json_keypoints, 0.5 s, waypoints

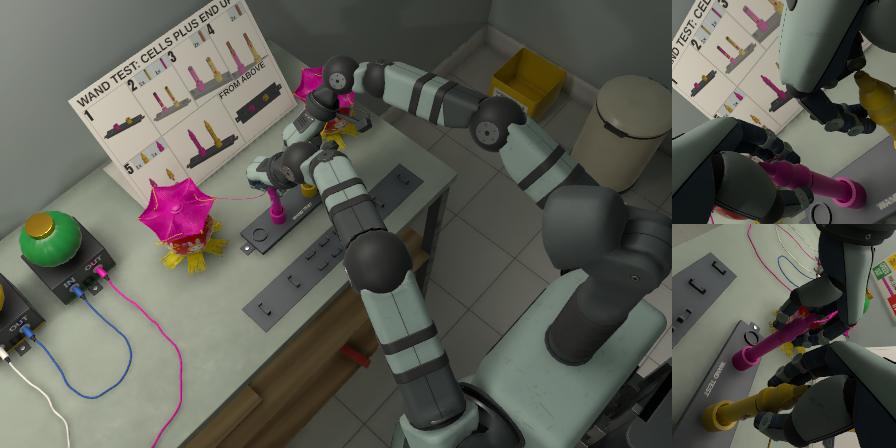R 648 -43 946, 0 0 -100, 27 96 0, 20, tips 12 22 105, 20 55 106, 6 54 105, -8 34 55. L 645 48 948, 0 0 -100, -98 -18 0, 19, tips 12 -23 104, 20 -55 105, 5 -54 105, -8 -34 55. Base. Camera 53 430 2010, 37 -34 -87, -71 -70 -3
{"right": {"points": [647.8, -42.8, 1066.3, 642.4, -62.2, 946.3, 653.1, -23.7, 946.3], "thumb": [12.0, 22.0, 104.9], "index": [19.8, 55.1, 105.7], "middle": [5.6, 54.3, 105.3], "ring": [-8.2, 33.5, 55.1]}, "left": {"points": [644.6, 48.2, 1068.3, 625.5, 44.7, 948.3, 664.0, 51.6, 948.4], "thumb": [12.3, -22.6, 104.2], "index": [20.0, -54.6, 105.2], "middle": [5.1, -54.0, 105.2], "ring": [-8.3, -33.5, 55.4]}, "base": [0.0, 0.0, 0.000]}

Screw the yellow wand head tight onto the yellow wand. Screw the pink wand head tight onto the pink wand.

{"right": {"points": [647.1, -41.9, 1065.8, 637.6, -49.4, 945.8, 655.6, -33.9, 945.8], "thumb": [12.8, 28.6, 103.8], "index": [19.9, 50.3, 105.0], "middle": [5.7, 51.1, 104.3], "ring": [-8.2, 33.5, 53.1]}, "left": {"points": [644.7, 46.7, 1067.6, 634.3, 51.7, 947.6, 655.1, 42.3, 947.5], "thumb": [13.0, -29.2, 102.9], "index": [19.2, -50.3, 104.5], "middle": [5.1, -49.5, 104.4], "ring": [-8.3, -33.5, 53.4]}, "base": [-0.1, 0.0, 0.000]}
